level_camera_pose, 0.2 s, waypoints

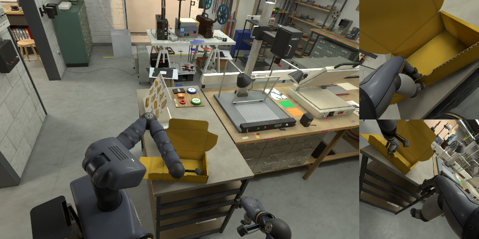R 312 796 386, -3 98 18, -15 -18 97, 43, tips 15 18 124, 21 76 126, 4 76 126, -13 77 122, -27 79 109. L 63 951 662, 1 100 1, 0 1 -100, 0, tips 15 -34 124, 21 -46 124, 3 -47 125, -12 -48 122, -28 -49 110. Base. Camera 1860, 5 63 77, 100 -8 0
R578699346497598518485482597043t500500500i500500500m500500500r500500500l500500500 L516738416501600501500501400000t500500500i500500500m500500500r500500500l500500500 B500500500

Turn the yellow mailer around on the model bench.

Rt500501500i500499500m500499500r500499500 L514738416500600501500501400000t506462480i497526484m503510494r500503499
